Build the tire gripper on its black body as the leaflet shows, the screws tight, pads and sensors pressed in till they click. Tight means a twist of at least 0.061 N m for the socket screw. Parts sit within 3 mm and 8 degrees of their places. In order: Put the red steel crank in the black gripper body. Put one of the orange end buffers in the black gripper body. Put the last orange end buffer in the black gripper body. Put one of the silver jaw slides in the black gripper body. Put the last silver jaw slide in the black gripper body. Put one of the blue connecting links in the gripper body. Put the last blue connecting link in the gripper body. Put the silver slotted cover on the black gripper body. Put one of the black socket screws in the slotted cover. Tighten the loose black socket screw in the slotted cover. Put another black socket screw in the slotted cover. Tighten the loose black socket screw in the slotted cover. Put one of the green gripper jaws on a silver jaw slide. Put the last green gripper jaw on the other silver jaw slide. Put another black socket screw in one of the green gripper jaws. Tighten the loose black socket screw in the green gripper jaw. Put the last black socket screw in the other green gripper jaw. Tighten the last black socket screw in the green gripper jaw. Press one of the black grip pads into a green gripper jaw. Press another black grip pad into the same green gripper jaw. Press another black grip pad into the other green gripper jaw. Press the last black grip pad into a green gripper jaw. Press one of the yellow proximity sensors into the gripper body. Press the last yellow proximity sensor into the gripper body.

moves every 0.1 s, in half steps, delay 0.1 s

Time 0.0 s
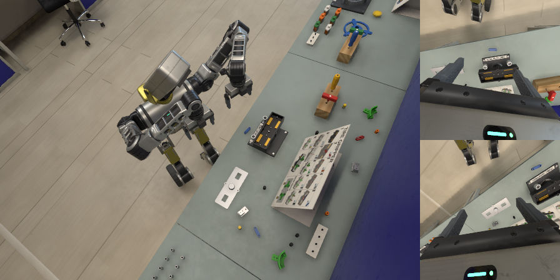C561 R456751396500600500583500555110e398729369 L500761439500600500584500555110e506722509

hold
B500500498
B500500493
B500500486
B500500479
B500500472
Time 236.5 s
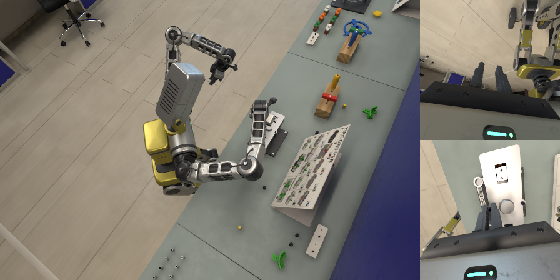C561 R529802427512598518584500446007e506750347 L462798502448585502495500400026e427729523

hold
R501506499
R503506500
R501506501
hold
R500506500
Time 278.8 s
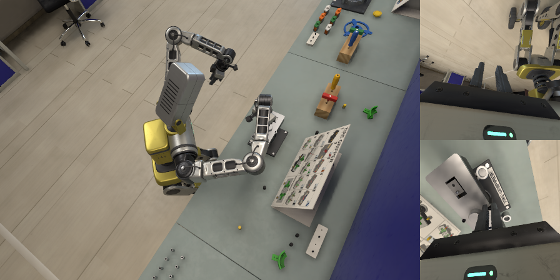C561 R528805426500600500452500588007e510762357 L463798502447585502495500400026e427729523

R500500500500614500500
R500500500500614500500
R500500500500614500500
R500500500500614500500
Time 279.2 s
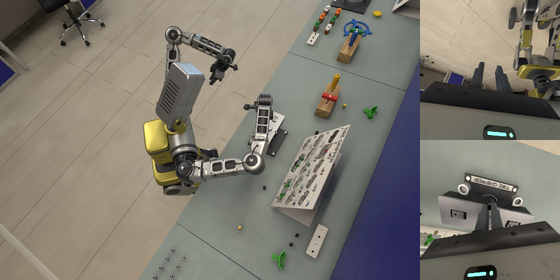C561 R528805426500600500533500594007e510761357 L463798502447585502495500400026e427729523

R500500500500614500500
R500502500500614500500e496484498
R500502500500614500500
R500502500500612500500
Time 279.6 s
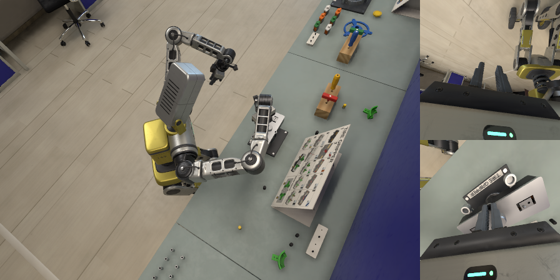C561 R528805426500600500592500538007e509758357 L463798502447585502495500400026e427729523

R500502500500612500500
R500502500500614500500
R501502501500614500500
R501502501500614500500
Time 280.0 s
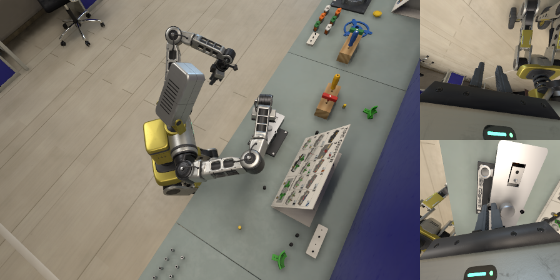C561 R528805426500600500591500458007e508756357 L462798502448585502495500400026e426729523

R501502501500614500500
R500502500500614500500e494480503
R500502500500614500500
R500502500500614500500
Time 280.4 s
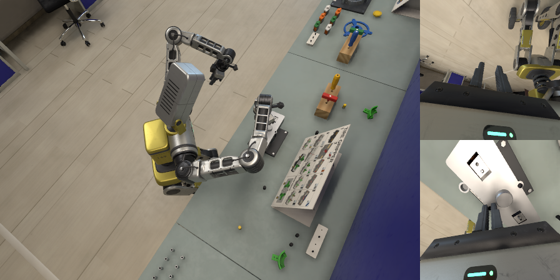C561 R528805426500600500529500404007e507752357 L463798502448585502495500400026e426729523

R500502500500614500500
R500502500500614500500
R500502500500614500500
R499502501500614500500
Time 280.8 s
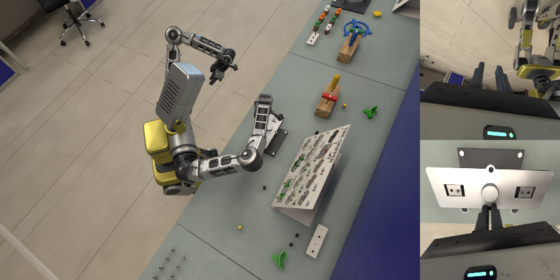C561 R528805426500600500448500415007e506749357 L463798502447585502495500400026e427729523

R499502501500614500500
R499502501501614501500e490478504
R500502503501612501500
R500502503500606500500
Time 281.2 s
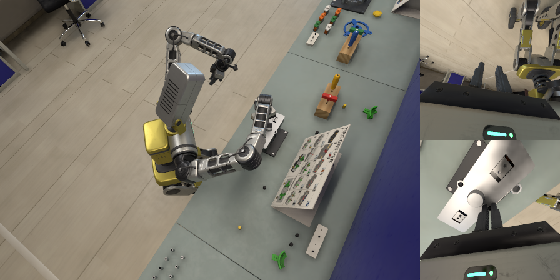C561 R528805426500600500402500481007e504745358 L463798502447585502495500400026e427729523

R501502501500568500500
hold
R501502501500504500500
hold
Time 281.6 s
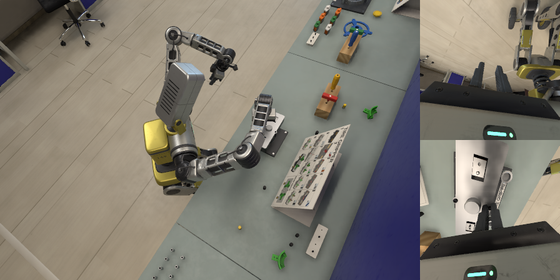C561 R528805426500600500401500512007e503743359 L463798502448585502495500400026e426729523

hold
R501502501500498500514
R501502501500498500508
R504500502
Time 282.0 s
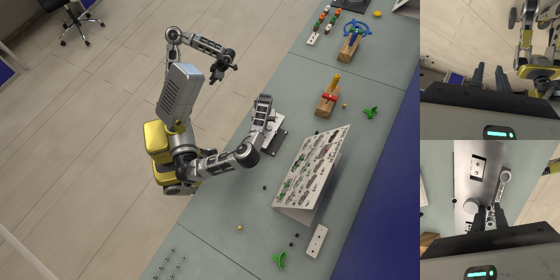C561 R528805426500600500401500512015e503743359 L462798502448585502495500400026e426729523

R503486500
R500472500500492500500
R500476500501452499500
R500490500500406500500
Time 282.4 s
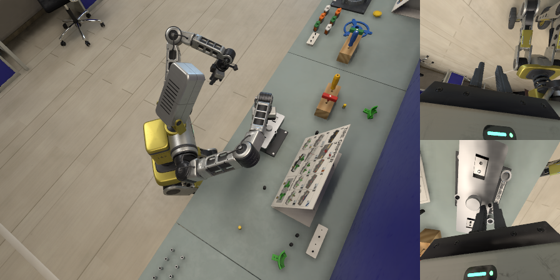C561 R528801426500600500400500497015e503743359 L463798502448585502495500400026e426729523

R501500499500384500500
R500500500500382500500
R500500500500382500500
R500500500500382500500
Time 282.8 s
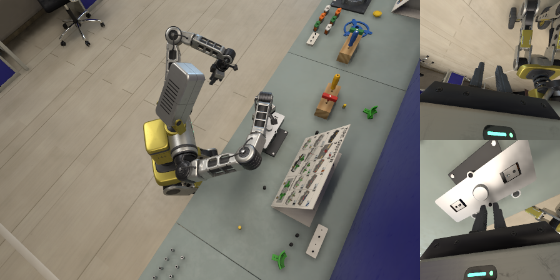C561 R528801426500600500437500422015e505747358 L463798502448585502495500400026e426729523

R500500500500382500500
R500500500500382500500
R500500500500380500500e504510499
R500500500500380500500
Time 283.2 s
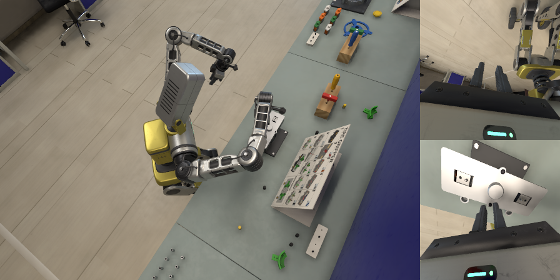C561 R528801426500600500519500402015e507751358 L463798502448585502495500400026e426729523

R500500500501382499500
R500502500500382500500
R500500500500382500500
R500500500500382500500
